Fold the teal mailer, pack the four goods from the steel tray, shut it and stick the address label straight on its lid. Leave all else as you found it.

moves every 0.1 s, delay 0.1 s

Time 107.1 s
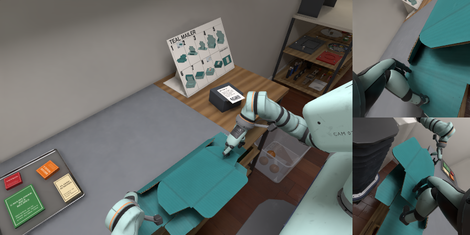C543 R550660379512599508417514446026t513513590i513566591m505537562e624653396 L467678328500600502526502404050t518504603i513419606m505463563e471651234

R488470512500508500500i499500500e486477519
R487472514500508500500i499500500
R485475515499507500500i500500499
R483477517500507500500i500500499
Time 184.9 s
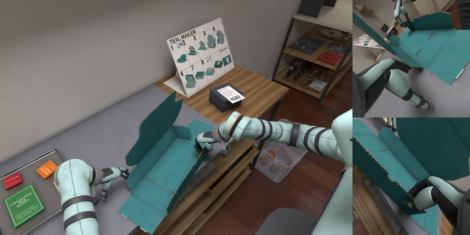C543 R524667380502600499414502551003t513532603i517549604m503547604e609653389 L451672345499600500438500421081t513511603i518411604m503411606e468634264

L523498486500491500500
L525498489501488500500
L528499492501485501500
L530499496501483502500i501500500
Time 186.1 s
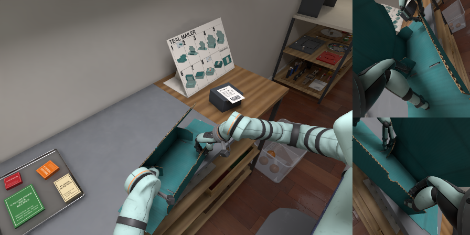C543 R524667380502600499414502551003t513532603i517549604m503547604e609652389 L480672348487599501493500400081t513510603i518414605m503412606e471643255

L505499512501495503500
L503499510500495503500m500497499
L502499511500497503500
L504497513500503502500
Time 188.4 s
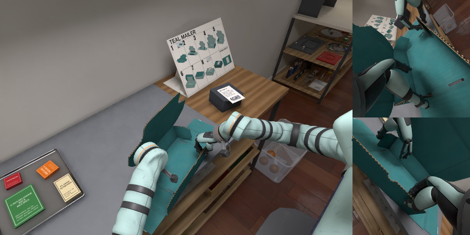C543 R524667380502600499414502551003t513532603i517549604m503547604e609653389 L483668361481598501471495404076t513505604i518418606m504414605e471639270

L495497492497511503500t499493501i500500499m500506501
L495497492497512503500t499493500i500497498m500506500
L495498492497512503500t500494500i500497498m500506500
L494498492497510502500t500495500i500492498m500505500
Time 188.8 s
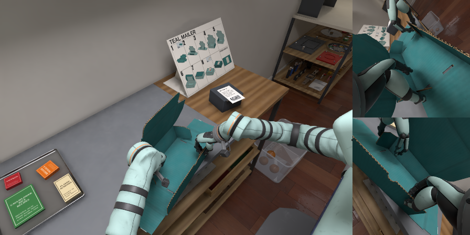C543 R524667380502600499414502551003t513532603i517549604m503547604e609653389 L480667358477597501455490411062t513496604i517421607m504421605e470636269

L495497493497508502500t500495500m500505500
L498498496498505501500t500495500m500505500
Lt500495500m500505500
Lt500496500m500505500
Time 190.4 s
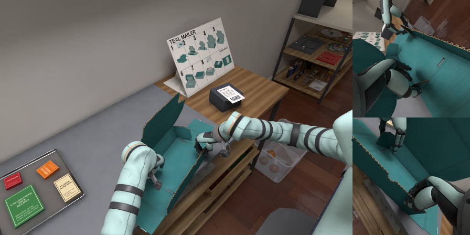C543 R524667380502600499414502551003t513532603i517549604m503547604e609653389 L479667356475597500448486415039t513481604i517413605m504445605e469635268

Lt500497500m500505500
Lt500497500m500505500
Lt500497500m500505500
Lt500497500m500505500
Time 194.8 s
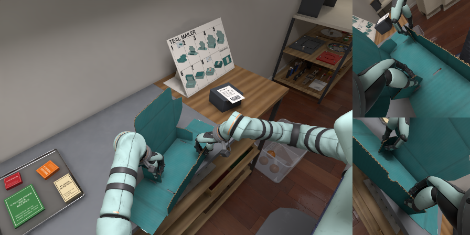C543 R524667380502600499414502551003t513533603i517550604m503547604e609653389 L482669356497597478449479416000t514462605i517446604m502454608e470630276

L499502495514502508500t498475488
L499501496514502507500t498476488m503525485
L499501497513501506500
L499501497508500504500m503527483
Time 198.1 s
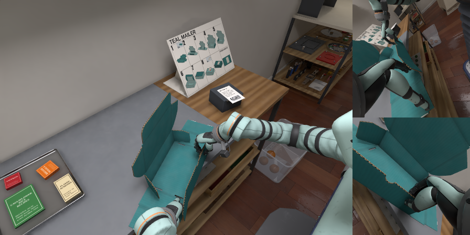C543 R524668380502600499414502551003t512533603i517549604m505549605e609653389 L498672317499600500470500405081t513511603i518412604m504410605e472641228

L500497501500501500500i500497499
L495489504500506500500
Rt506523489 L492480507500511500500
L497473509500512500500
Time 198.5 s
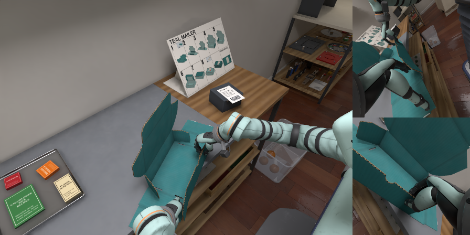C543 R524668380502600499414502551003t512533603i517549604m505549605e609653389 L497669319499600500464500407081t513511603i518410604m504410605e469638230

L506471508500512500500
L516479506500512500500i500501500
L522490505500511500500i500502501
L524500506500509500500
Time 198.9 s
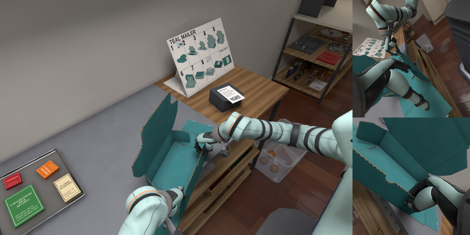C543 R524668380502600499414502551003t512533603i517549604m505549605e609653389 L501659322499600500448500414081t513511603i518410604m504410605e466633238

L522507506500507500500e505514517
L516518506500504499500
L509527506
Rt506523489m500482490 L502528506
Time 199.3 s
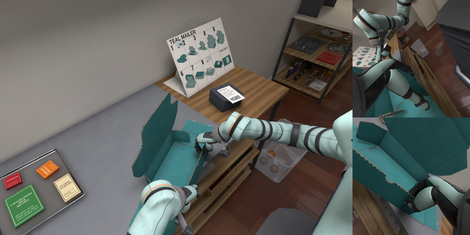C543 R524668380502600499414502551003t512533603i517549604m505549605e609653389 L508665325500600500441500419081t513511603i518411604m504410605e469641243

L497524507
L492514507500502501500
L489503506500503501500
L488499506500504500500
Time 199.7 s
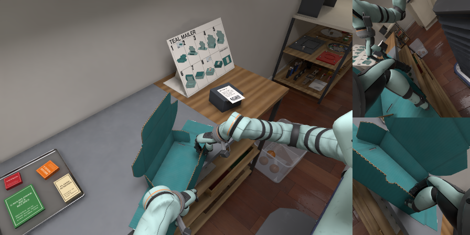C543 R524668380502600499414502551003t512532603i516549604m502548605e609653389 L506674328500600500439500421081t513511603i518411604m504410605e471644244

L488498505500505500500
L489498505501505500500
L489499505501506500500
L490499505500506500500
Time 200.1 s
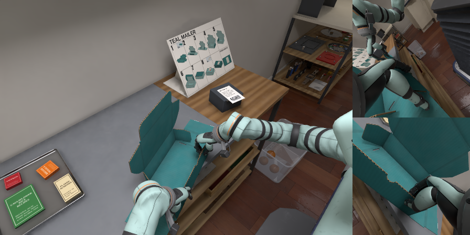C543 R524668380502600499414502551003t513532603i516549604m502548605e609653389 L501674330500600501433501425081t513511603i518411604m504410605e470643246

L492498505500504500500
L496499504500502501500
hold
L500499500500500500500m499500500
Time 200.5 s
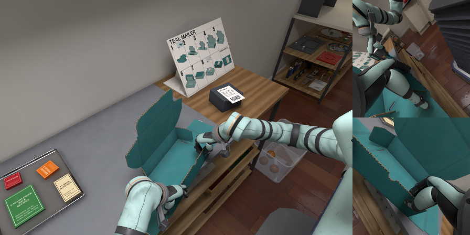C543 R524668380502600499414502551003t513532603i516549604m502547604e609653389 L498674332500600500429500429081t513511603i518411604m504410605e469642248

hold
hold
hold
R502503499 Lm498501500
R504503498
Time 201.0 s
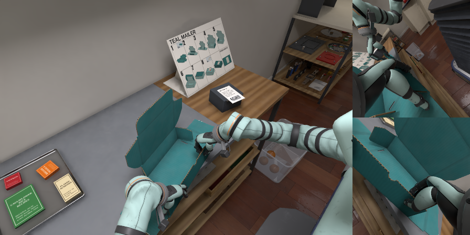C543 R524668380502600499414502551003t513532603i516549604m502547604e609653389 L498674332500600500429501429081t513511603i518411604m504410605e469642248

R505503497
R504503497
R503504498
Rt503523489i501490496m502485491 Lm501500500
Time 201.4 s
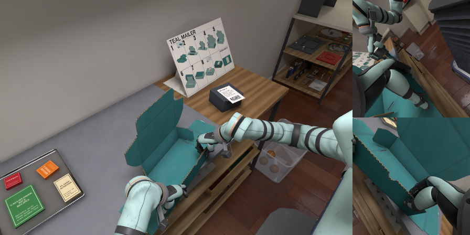C543 R525668380502600499414502551003t514532603i516549604m502547604e610653389 L498674332500600500429501429081t513511603i518411604m502411605e469642248

hold
hold
L499498488
L497497475500498500500m500499500
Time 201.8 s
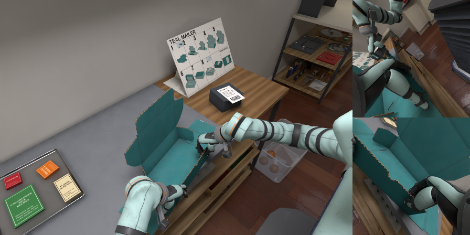C543 R525668380502600499414502551003t515532603i518549604m505546604e610653389 L498674332500600501429500429081t513511603i518411604m504411605e469642245

L494496471500493500500e501497468
L492495474499489500500
L492495482499486500500
L492496491500486500500
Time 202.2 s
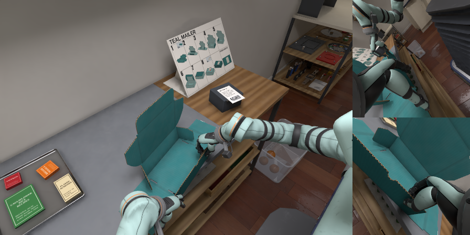C543 R525668380502600499414502551003t515532603i518549604m505546604e610653389 L495672320500600500439500421081t513511603i518411604m504410605e470639232

L490498500500490500500
L486499507500494500500
L485499512500496500500
L487499515500496500500m499501500
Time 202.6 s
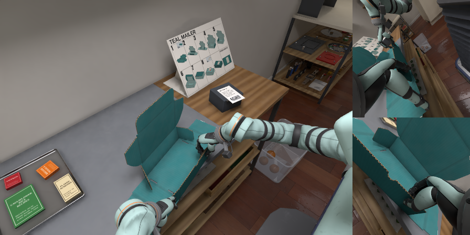C543 R525668380502600499414502551003t515532603i518549604m505546604e610653389 L490672321500600501450500413081t513511603i518411604m504410605e469639232

R501503499 L492498517500496500500
L496498519500495501500
L499499520500495501500
R501504498 L504500520500496500500
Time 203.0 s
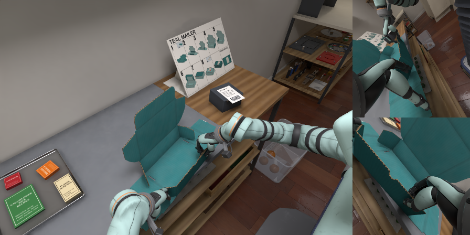C543 R525668380502600499414502551003t515532603i518549604m505546604e610653389 L486672328500600500456500410081t513511603i518411604m504412605e469639239

Rt500524489i499491496 L507499518500496500500m499498500
L508499515501497501500e503507516
L509498512501497500500
L510498511500497500500
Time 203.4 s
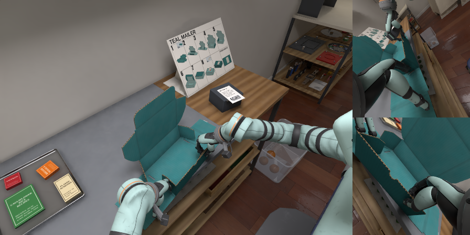C543 R525668380502600500414502551003t515532603i517549603m505546604e610653389 L489672336500600500460500408081t513511603i517414605m503411605e469642246

L511499509500498500500i501496499m501500500
L511499507500498500500i501495498
L511498505501498500500
L510498504501498500500i501496498
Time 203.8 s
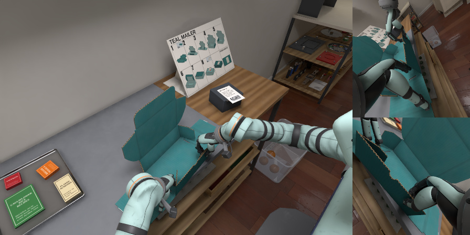C543 R525668380502600499414502551003t515531603i517549603m505546603e610653389 L493672340500600500464500407081t513511603i517413605m504410605e470643250

L507499502500499500500i502495498
Li502494498
L501499500
Li501495498
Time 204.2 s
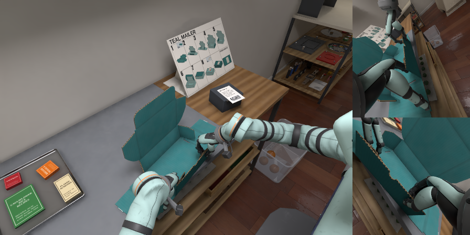C543 R525668380502600499414502551003t515531604i517549603m505546603e610653389 L495672340500600500465500406081t513511603i518411604m504410605e470643251

Rt499525488 L501499500
L504501497
L507504495500499500500
L508503494500497500500i500499500
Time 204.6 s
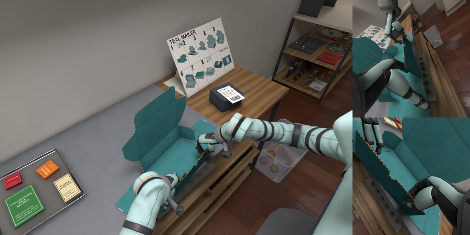C543 R525668379502600499414502551003t515531604i517548603m505546603e610653389 L496672340500600500466500406081t513511603i518409603m504410605e470644250

L508501494500496500500
Ri500493498m500487493 L507500495500496501500i501500500
L507499495500497501500i501501500
Li501502501
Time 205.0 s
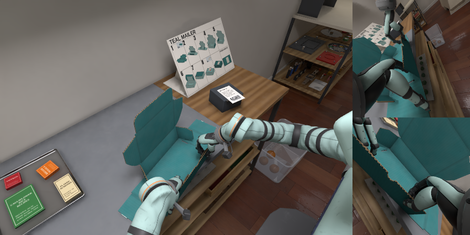C543 R525668379502600499414502551003t513531604i517548603m503546603e610653389 L499673337500600501472501404081t513511603i518408603m504410605e471645248

hold
L501499500500500500500
Li501502501
L499499501500502500500i501503501
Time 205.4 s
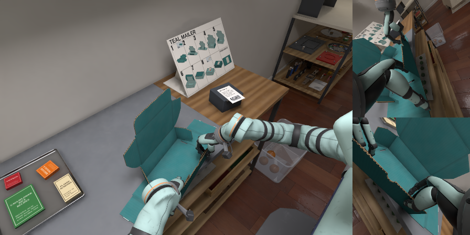C543 R525668379502600499414502551003t513531604i517548603m501545603e610653389 L500673337500600501473501404081t513511603i518409604m504410605e471645248

L491497507500508500500
L482494511500512500500
L480495506500509500500
L482496497500503501500i500499500e499497495
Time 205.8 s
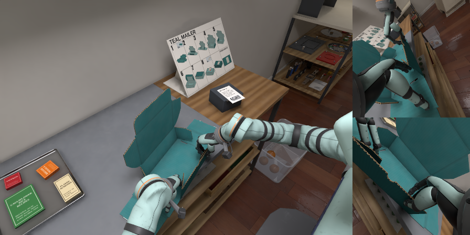C543 R525668379502600499414502551003t512531604i517548603m501546603e610653389 L494672340500600500461500408081t513511603i518412605m504410605e469642250

L486498489500498501500i499499500
R502503500 L488498485500496500500i499499500
L485498484
L480498484
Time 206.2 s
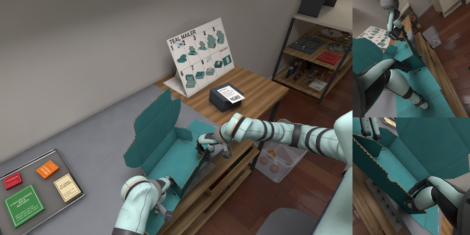C543 R525668379502600499414502551003t512531604i517548603m501546603e610653389 L488671335500600501463501407081t513511603i518411604m504410605e469640243

R501504501 L474499484
L469498486
L467499496
L468500509500500501500
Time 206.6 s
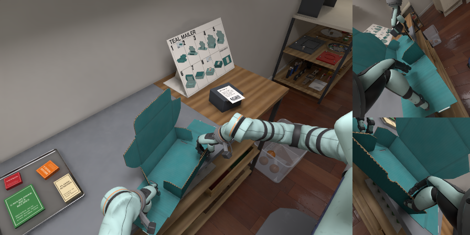C543 R525668379502600499414502551003t512531604i517548603m501546603e610653389 L475671328500600501463501407081t513511603i518412604m504410605e468637237

Rt502526487 L477499521501500504500
L489498527502499507500
L506498520502494506500e502507515
L520498510501488503500
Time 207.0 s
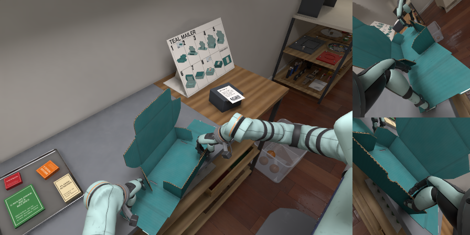C543 R525668379502600499414502551003t512531604i517548603m501546603e610653389 L467671337495600502465500406081t513511603i518412604m504410605e468638245

L525498507501486501500
L524499510500487501500
L521500513500489500500
L517499515501490500500
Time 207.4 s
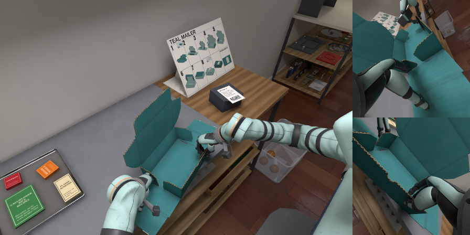C543 R525668379502600499414502551003t512531604i517548603m501546603e610653389 L477671341492600501484500401081t513511603i518412604m504410605e469641248

L512498515500493500500
L508498513500495500500
L505498508
hold
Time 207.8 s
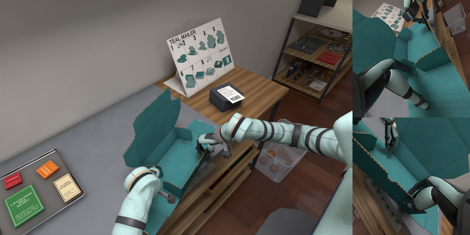C543 R525668379502600499414502551003t513531604i517548603m501546603e610653389 L481671347493600501494500400081t513511603i518412604m504411606e470642254

L501499500
hold
L500499499500501500500m499499499
L496499493500504499500
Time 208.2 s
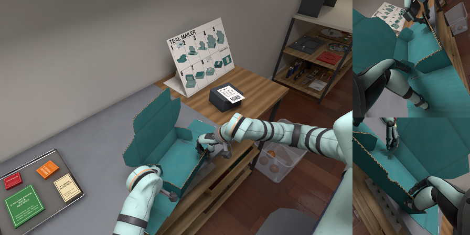C543 R525668379502600499414502551003t513531603i517548603m501546603e610653389 L481671346493600501494501400081t513511603i518412604m504411605e469642253

L491499486500507498500
L487499484500509499500m500499500
L484499485499509500500m501500500
L482499488499509500500
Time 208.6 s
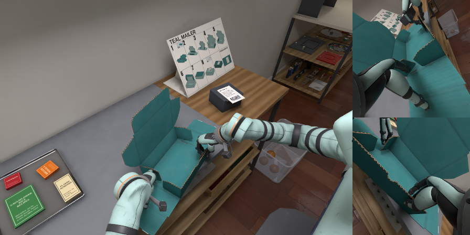C543 R525668379502600499414502551003t512531603i517548603m501546603e610653389 L476671340494600502481500402081t513511603i518412604m503410605e468639246

Rt501526487 L482498491500508500500
L489499495500505500500
L497499499
hold
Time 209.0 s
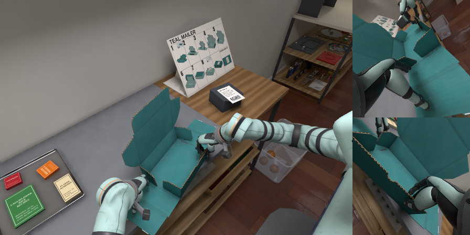C543 R525668379502600499414502551003t512531603i517548603m501546603e610653389 L470671337495600502473501404081t513511603i518412604m504410605e467638244

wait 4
L501499501
hold
hold
L502497493503501498500t500497501i500503501m500504501
L503496484506503496500t500492502i500508501m500510501e505507479
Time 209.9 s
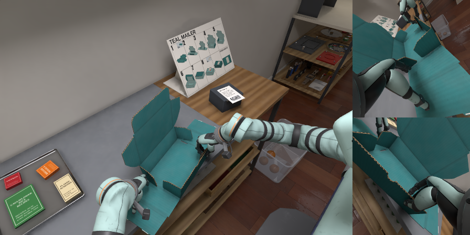C543 R525668379502600499414502551003t512531603i517548603m501546603e610653389 L470671337495600503473501404081t513511603i518412604m504410605e468638242

L503497479507503495500t500489501i500512500m500513500
L503498477508503494500t500488501i500509500m500511500
L502499475510503494500t500497500i500505499m500505500
L502500473511503494500t500497499i500500499m500503500
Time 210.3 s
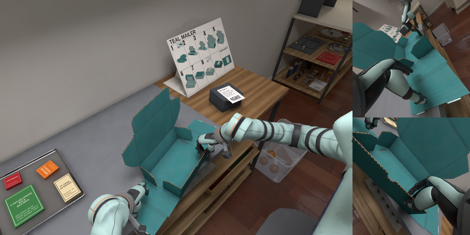C543 R525668379502600499414502551003t512531603i517548603m501546603e610653389 L472670328503599515470515406062t513499605i517425606m504423605e472641228

L502501470511502495500t500501500i500498500m499500500
L502503469512502495500t500492500i500503500m500503500
L501505469513502495500t500498500i500501500m500501500
L500506470513502495500t500493500i500504500m500502500
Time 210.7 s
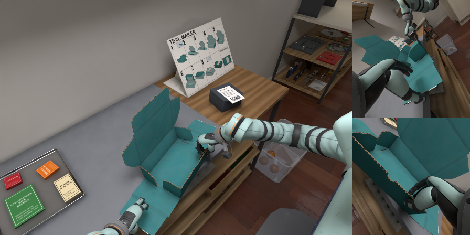C543 R525668379502600499414502551003t512531603i517548603m501546603e610653389 L473671315511594533468535412058t513496605i517425606m503426605e481645212

L500508473512501494500t501484499i500510500m500506500
L500510477512501494500t500502500i500499500m500499500
L500511481513501495500m500498500
Rt500527486 L500513483513500495500
